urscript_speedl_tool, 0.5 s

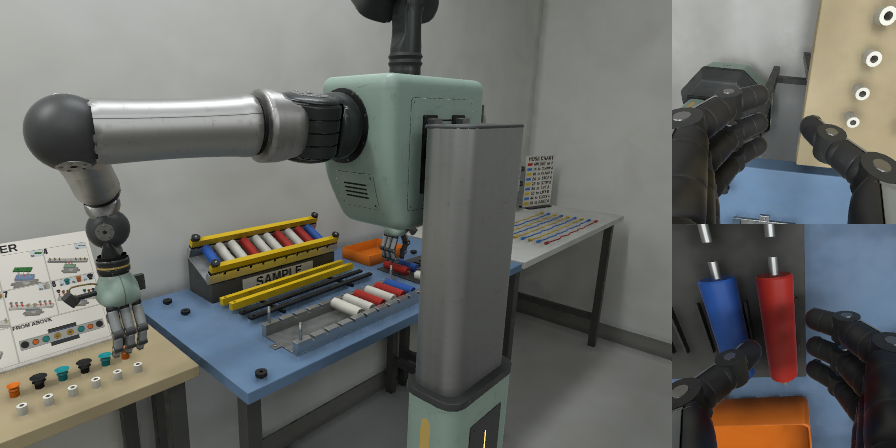R 226 511 1618, 4 100 4, -76 6 -65, 34, tips 0 -27 145, 23 24 146, 0 25 146, -23 24 147. L -423 450 844, 5 100 -4, -69 6 72, 24, tips 0 22 145, 23 -20 147, 0 -20 147, -23 -20 147. Base. Camera 579, 0 23 97, 100 0 0

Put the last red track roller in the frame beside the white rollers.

speedl(in_tool([-0.002, -0.005, 0.060, 0.00, 0.00, 0.00]), a=5) # right
rq_move(189) # right
set_thumb([0.000, 0.000, 0.000]) # right
set_index([0.000, 0.000, 0.000]) # right
set_middle([0.000, 0.000, 0.000]) # right
set_ring([0.000, -0.002, 0.000]) # right
speedl(in_tool([0.000, 0.000, 0.000, 0.00, 0.00, 0.00]), a=5) # left
rq_move(205) # left
set_thumb([0.000, 0.000, 0.000]) # left
set_index([0.000, 0.000, 0.000]) # left
set_middle([0.000, 0.000, 0.000]) # left
set_ring([0.000, 0.000, 0.000]) # left
set_base([0.000, 0.000, 0.000])
